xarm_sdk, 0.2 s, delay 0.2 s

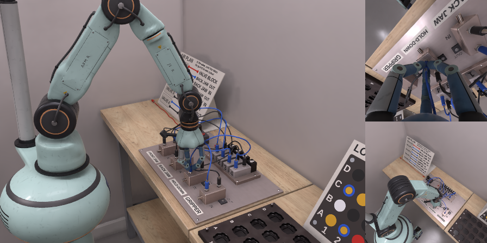R 354 -177 72, 0 0 -100, 98 18 0, 6, tips 0 -10 146, 9 6 146, -10 6 147. Camera -279 -1015 755, 53 73 -44, 81 -59 -2
arm.set_servo_cartesian([353.7, -177.0, 72.5, 179.8, 0.2, 100.4])
arm.set_gripper_position(34)
arm.move_thumb(0.0, -10.0, 145.7)
arm.move_index(8.7, 5.9, 146.0)
arm.move_middle(-10.3, 6.3, 146.6)

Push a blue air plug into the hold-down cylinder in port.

arm.set_servo_cartesian([352.8, -176.3, 61.4, 180.1, 0.1, 100.4])
arm.set_gripper_position(146)
arm.move_thumb(0.0, 13.2, 130.4)
arm.move_index(-20.1, -12.2, 121.6)
arm.move_middle(20.5, -12.8, 121.1)
